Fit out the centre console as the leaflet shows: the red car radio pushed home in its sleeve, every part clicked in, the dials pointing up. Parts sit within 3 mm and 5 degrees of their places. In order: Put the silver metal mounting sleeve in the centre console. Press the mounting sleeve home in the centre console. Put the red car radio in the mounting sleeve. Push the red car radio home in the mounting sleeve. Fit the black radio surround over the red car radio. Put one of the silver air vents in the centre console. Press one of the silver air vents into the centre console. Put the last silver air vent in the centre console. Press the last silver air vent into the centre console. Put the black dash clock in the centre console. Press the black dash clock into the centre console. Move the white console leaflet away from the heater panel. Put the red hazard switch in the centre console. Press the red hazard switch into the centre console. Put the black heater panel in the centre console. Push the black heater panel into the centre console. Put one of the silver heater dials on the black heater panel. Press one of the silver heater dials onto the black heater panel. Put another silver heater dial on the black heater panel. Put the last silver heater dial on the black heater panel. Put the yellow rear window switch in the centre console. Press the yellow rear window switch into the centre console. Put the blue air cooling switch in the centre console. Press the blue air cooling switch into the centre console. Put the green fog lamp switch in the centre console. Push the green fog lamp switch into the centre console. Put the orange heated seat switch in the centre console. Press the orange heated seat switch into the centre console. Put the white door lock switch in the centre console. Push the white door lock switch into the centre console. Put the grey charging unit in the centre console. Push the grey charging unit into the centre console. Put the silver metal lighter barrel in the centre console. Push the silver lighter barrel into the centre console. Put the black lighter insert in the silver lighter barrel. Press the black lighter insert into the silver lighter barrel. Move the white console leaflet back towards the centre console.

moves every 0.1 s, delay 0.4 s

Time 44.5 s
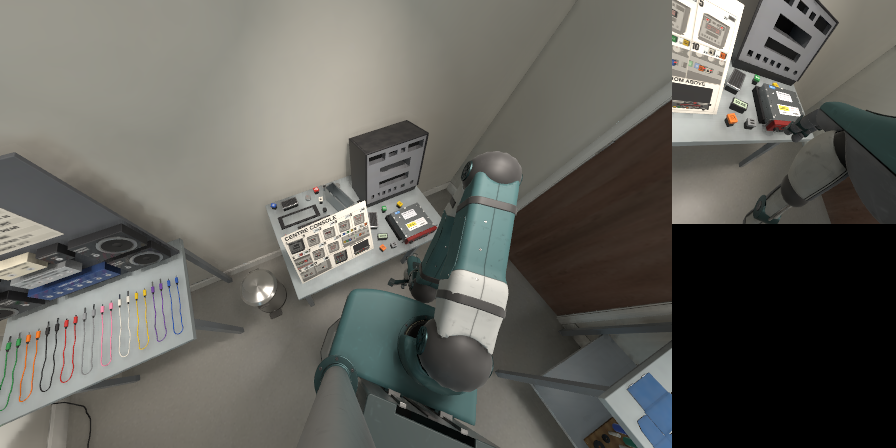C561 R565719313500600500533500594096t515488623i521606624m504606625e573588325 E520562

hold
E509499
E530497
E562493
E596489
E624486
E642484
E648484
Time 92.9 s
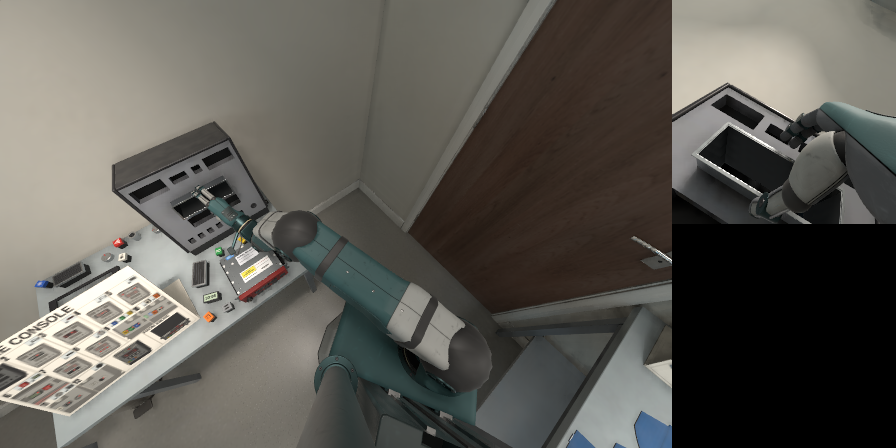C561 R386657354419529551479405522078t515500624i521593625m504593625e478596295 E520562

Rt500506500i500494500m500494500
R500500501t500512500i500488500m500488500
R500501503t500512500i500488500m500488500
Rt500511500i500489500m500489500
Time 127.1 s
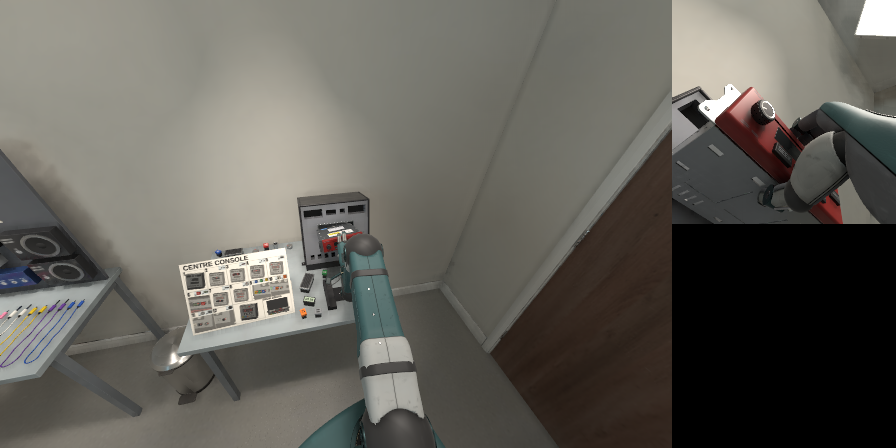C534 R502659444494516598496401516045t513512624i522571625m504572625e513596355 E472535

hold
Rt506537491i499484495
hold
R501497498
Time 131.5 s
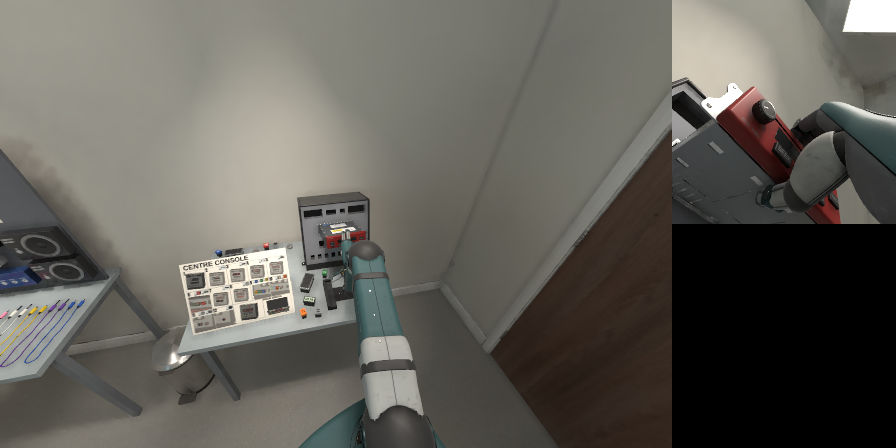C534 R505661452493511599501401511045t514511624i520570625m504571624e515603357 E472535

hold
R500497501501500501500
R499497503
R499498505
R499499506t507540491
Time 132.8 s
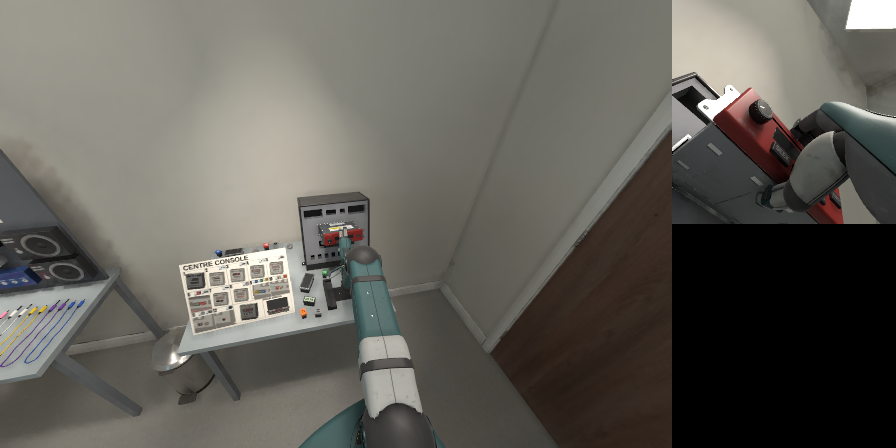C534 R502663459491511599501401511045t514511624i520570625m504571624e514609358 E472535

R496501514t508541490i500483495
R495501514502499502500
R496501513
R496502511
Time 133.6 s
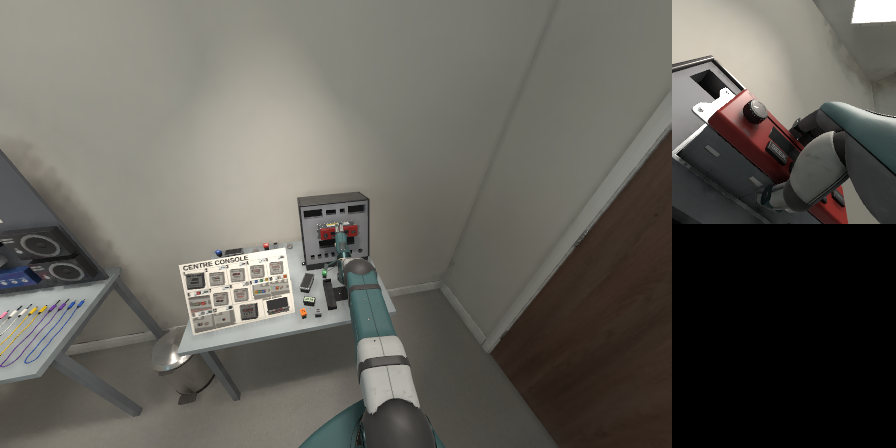C534 R498666473489511599502401511045t514511624i521570625m504571624e512622359 E472535

R499498502
R500497500502500501500
hold
R500497499t509540490
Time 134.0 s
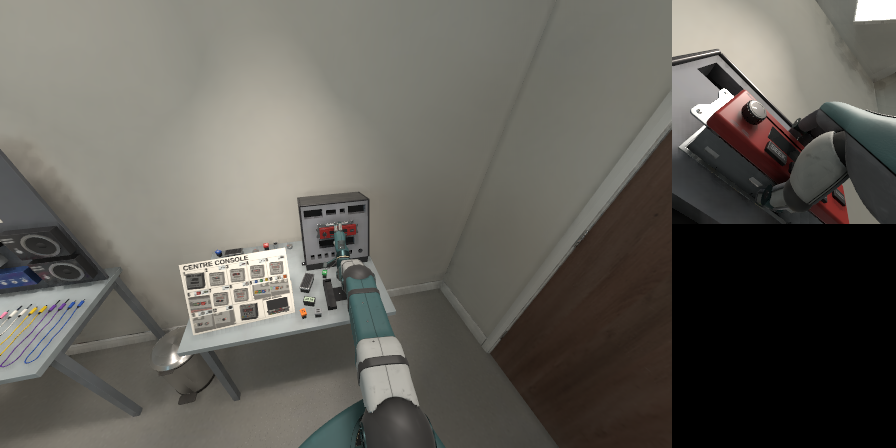C534 R496668477488512599502401512045t514511624i521570625m504571624e512628359 E472535

R500499499500500501500t507531494i499487496m501495498
Rt502511500i500496499m500498500
Rt500499500i500501500m500501500
Rt500497500i500503500m500503500
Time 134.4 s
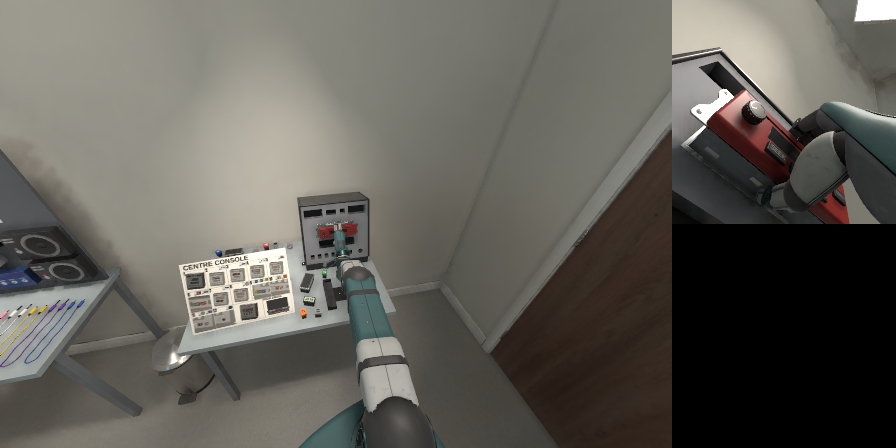C534 R496668477488511599502401512045t514511624i521570625m504571624e512629358 E472535

Rt501496499i500505500m500505500
Rt502490499i500519500m500516501
R500501500500500500500m500515501
Rt501498500i500512500
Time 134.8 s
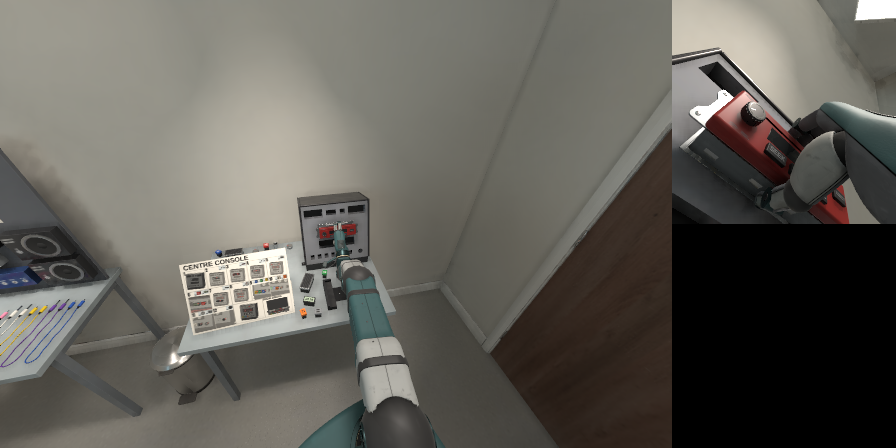C534 R496667477488512599502401512049t513507624i521571625m504572624e512629359 E472535

Rt501504501
Rm500502500
R501500498
R502498491
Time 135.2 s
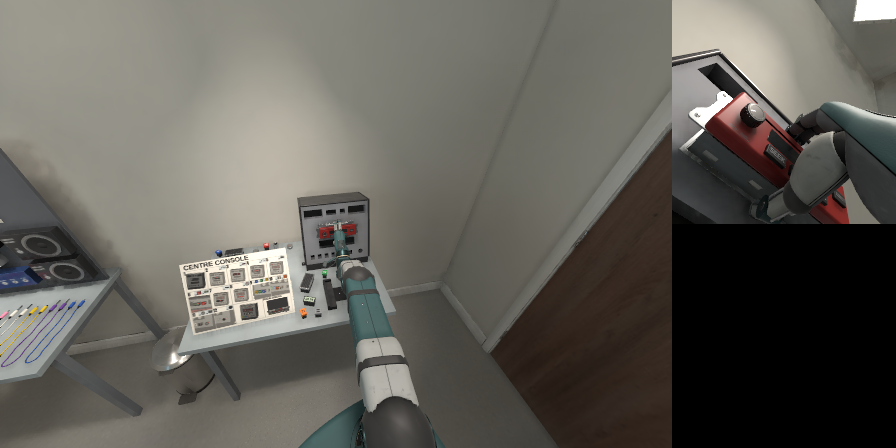C534 R496667478488511599502401511074t515498624i521588625m504587625e512629359 E472535

R504495484t500501500
R505493480
R506494479
R506494478500500500500
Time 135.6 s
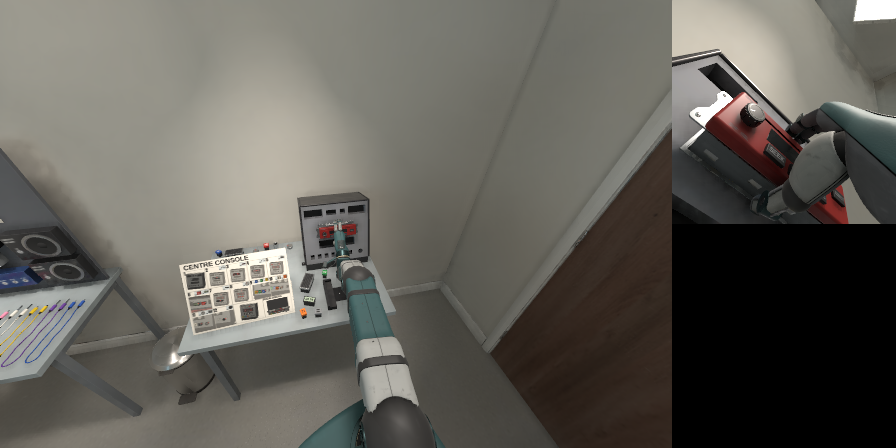C534 R496668477488511599502401512072t515503625i521590625m504590625e512629359 E472535

R505494480
R503496488500500500500
R501498496
hold
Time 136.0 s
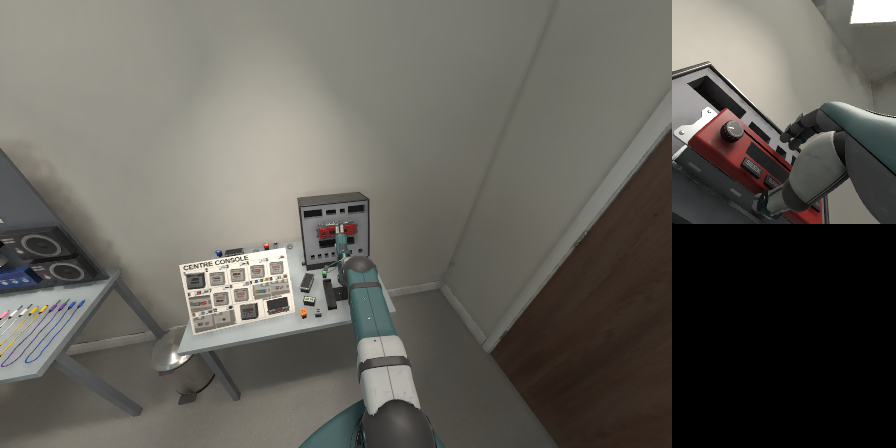C534 R498665468488511599502401512071t515504625i521590625m504590625e512619359 E472535

hold
R500500500
hold
R500501501
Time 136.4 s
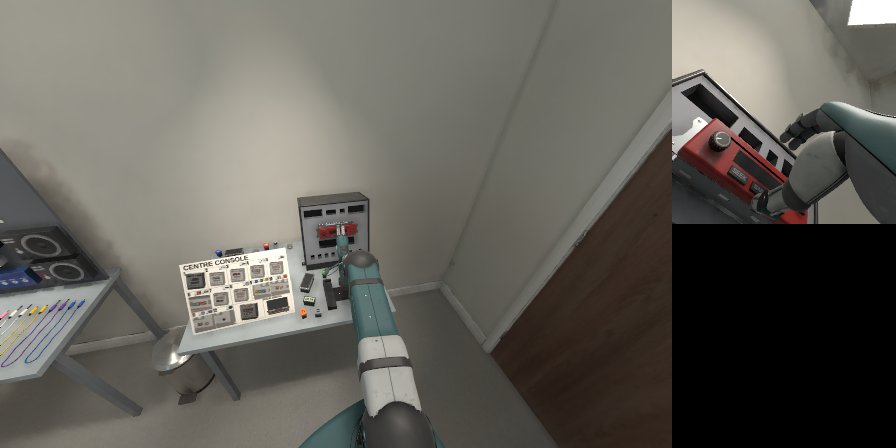C534 R499664464489512599503401512071t515504625i521590625m504590625e513613359 E472535

hold
hold
hold
R499507501t500504500i500494500m500495500
R499514502
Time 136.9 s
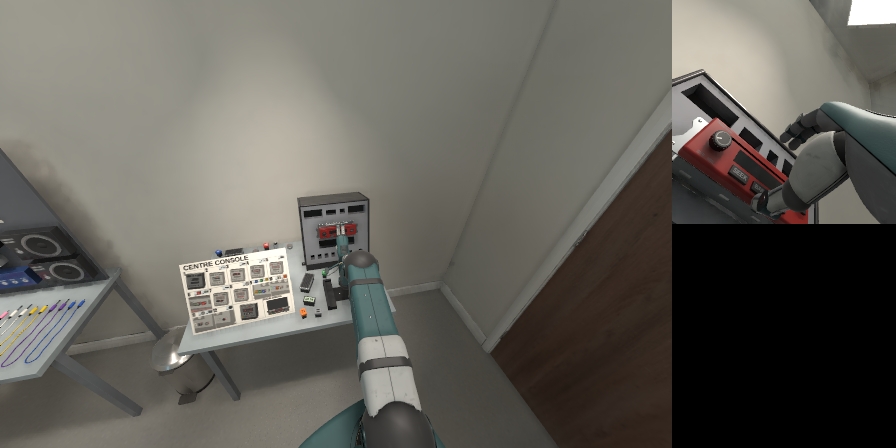C534 R499664464489511599503401512071t515504625i521590625m504590625e513614359 E472535

R499518503t500504500m500495500
R499516503t499500500i500499500m501500500
R498511504t500507500i500495500m500498500
R498507506t500503500i500499500
R498504508t500508500i500494500m500496500
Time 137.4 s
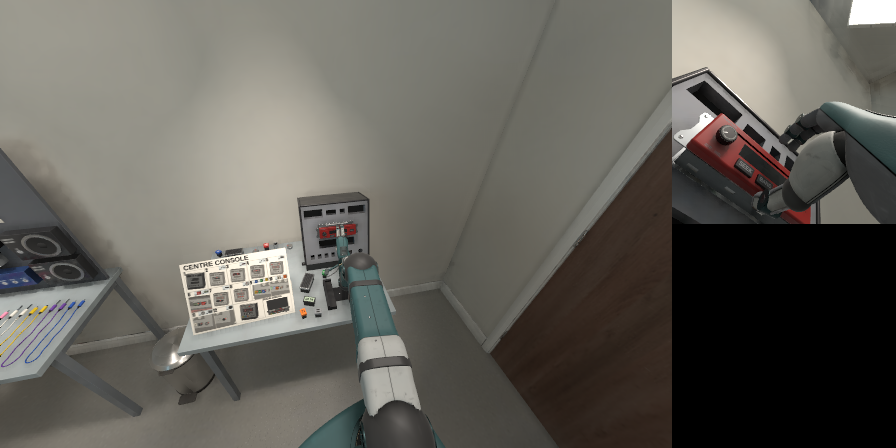C534 R499667465489511599503401512064t516506625i521585625m504586625e512617359 E472535

R498502509t500499500i500502500m500499500
R498502509500500500500
R498503508m500501500
R499502508
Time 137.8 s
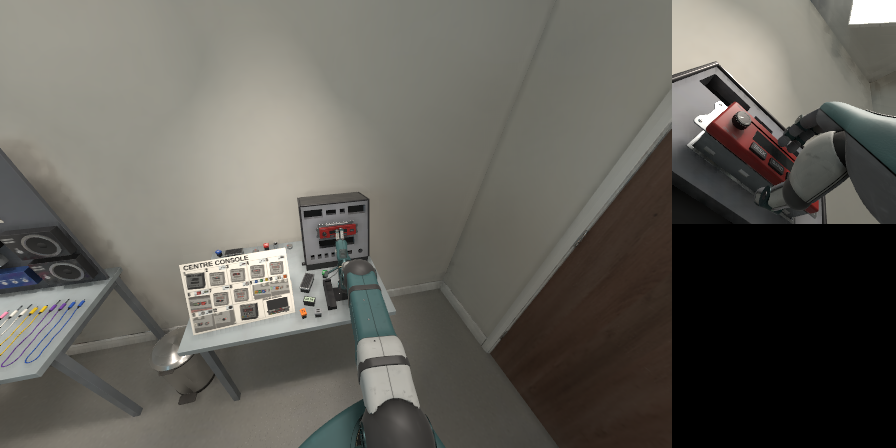C534 R498672467488511599502401512057t515511625i521581625m504584625e512623359 E472535

R499502508
R498501508
R498502508
R498502508500500500500
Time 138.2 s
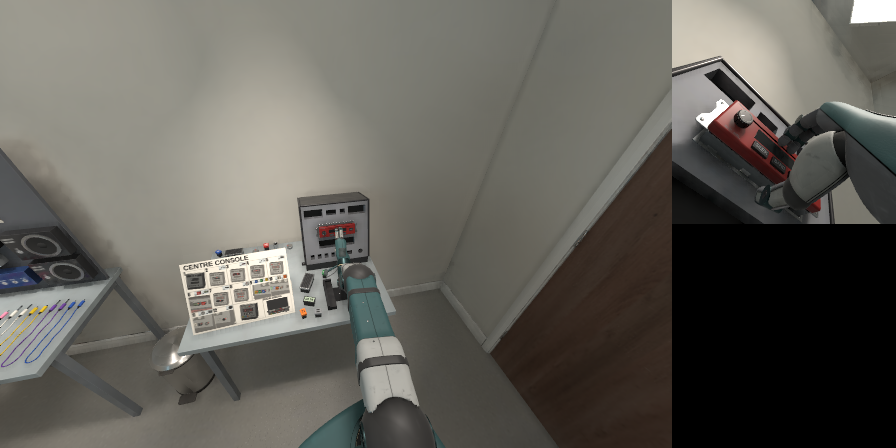C534 R497673470488511599502401511057t515511625i521583625m504583625e512628359 E472535

R499502507
R499502505
R499502505
R499502506
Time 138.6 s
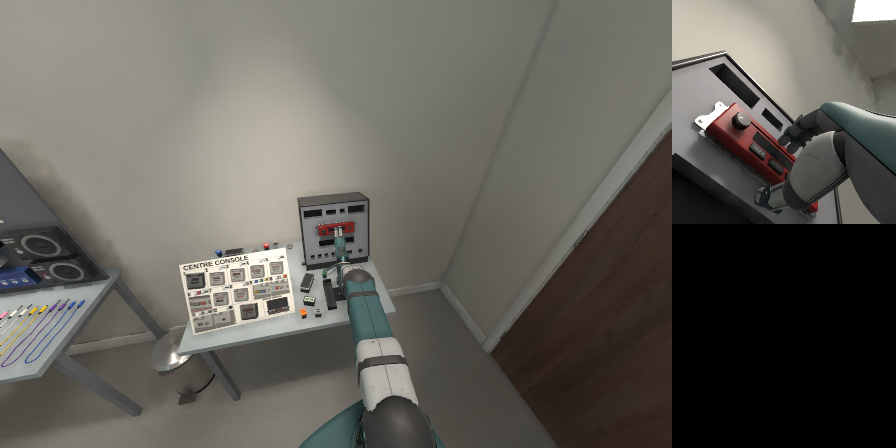C534 R497674474488511599502401511058t515510625i521583625m504583625e512632359 E472535

R499503506
Rm500501502
hold
hold
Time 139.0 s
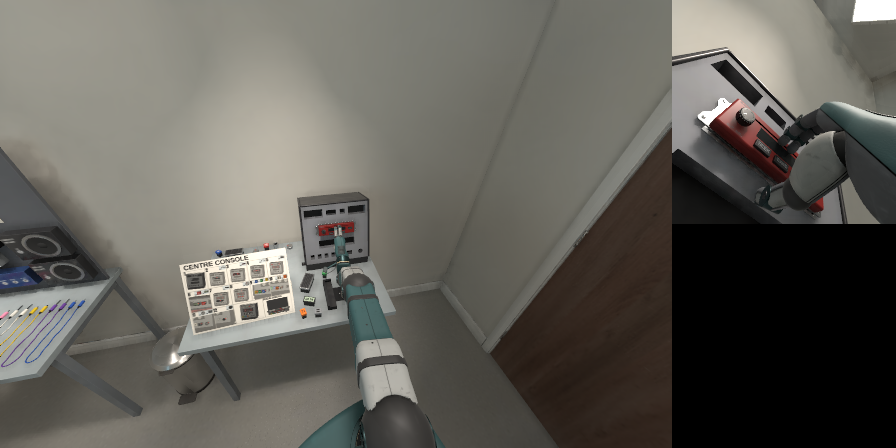C534 R496674476488511599502401511058t515510625i521583625m504583624e512636359 E472535

R500499498t500488500i500514500m500514502
R503496490497500500500t500482500i500522499m500522501
R508487486495501500500m500521500
R513479484493501500500i500506500m500507499
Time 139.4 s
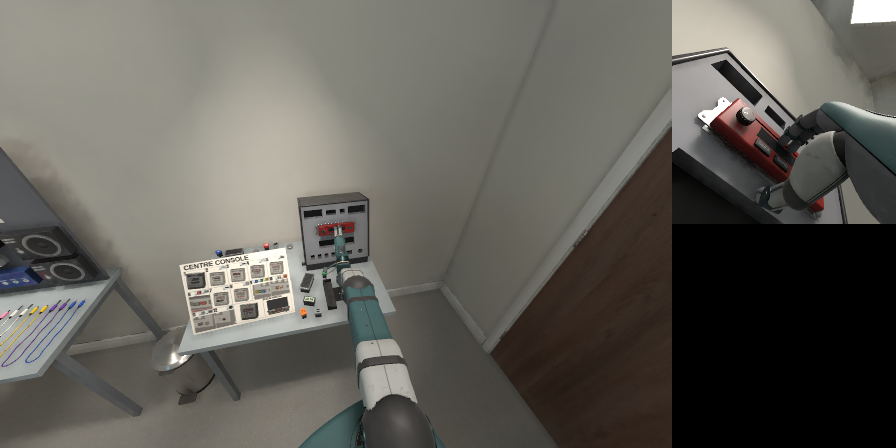C534 R496674477488509599502401510058t515510625i521583625m504583624e512638358 E472535

R519469484489502501500m500499500
R524464482484503501500i500497501m500496500
R527461473481503501500m500498500
R529462464480504501500i500499500
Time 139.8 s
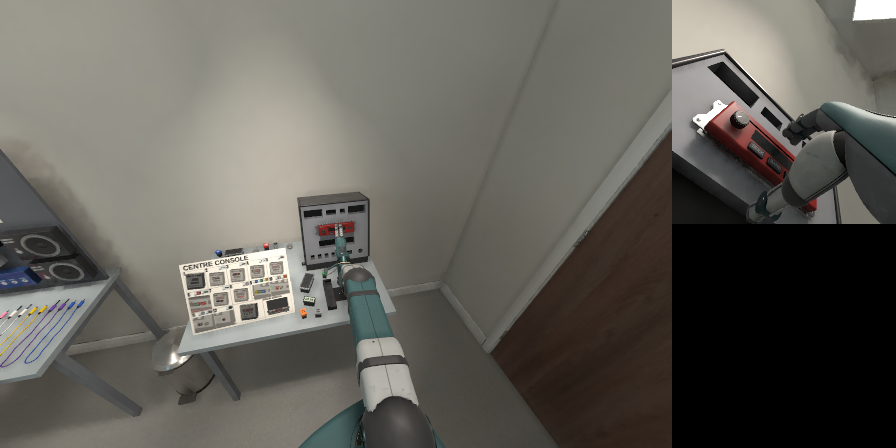C534 R498673472489513598502401513094t515494625i521603625m504603626e512628359 E472535

R528465458479504500500
R527468456477504501500
R525469458475504501500
R524470461474504502500
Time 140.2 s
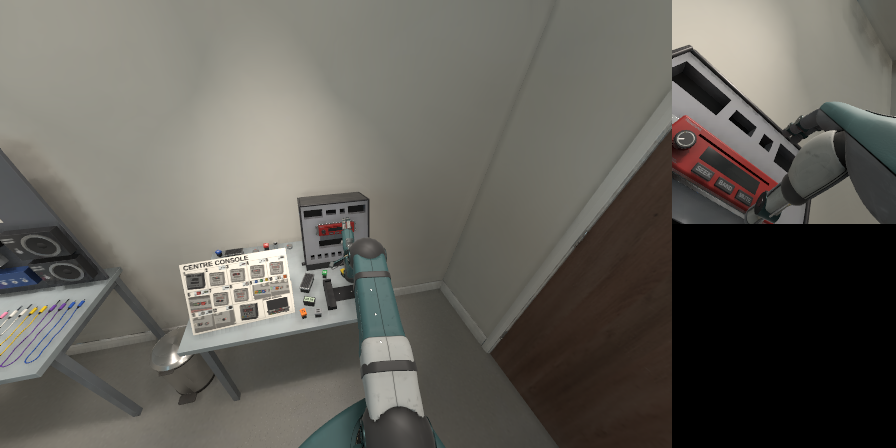C534 R507660464492533594504406533094t515492624i521601626m504602626e516596355 E472535

R523472466473504502500
R524474471471505502500
R526475472471505502500
R526477473473505501500
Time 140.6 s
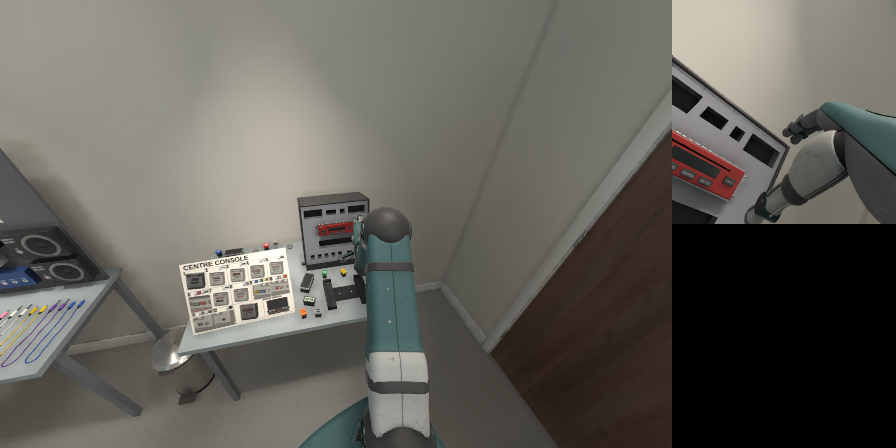C534 R518647446496561579508421561094t515492624i521601625m504601626e521565338 E472535

R517485482482503501500
hold
R502500500
hold
